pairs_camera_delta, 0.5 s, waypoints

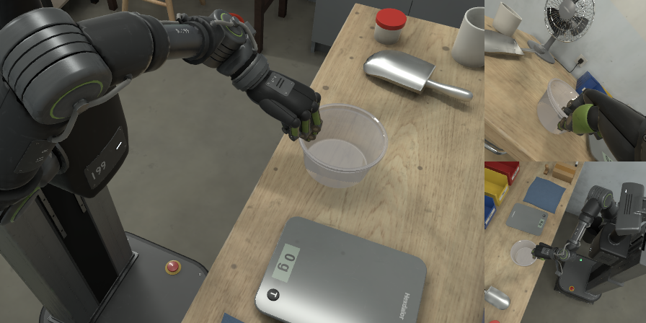R 103 -54 845, 22 68 71, 88 18 -44, 0, tips 16 44 113, 26 59 112, 8 61 114, -12 46 60, -25 44 54. Camera 696, -1 -62 -79

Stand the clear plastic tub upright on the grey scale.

position x=-1 y=-10 z=-13 rotation rx=+0.1 ry=-0.5 rz=+0.3 thumb thumb_x=+4 thumb_y=+21 thumb_z=-9 index index_x=-3 index_y=-13 index_z=-5 middle middle_x=-2 middle_y=-11 middle_z=-5 ring ring_x=+0 ring_y=+0 ring_z=-3 little little_x=+0 little_y=+0 little_z=-1
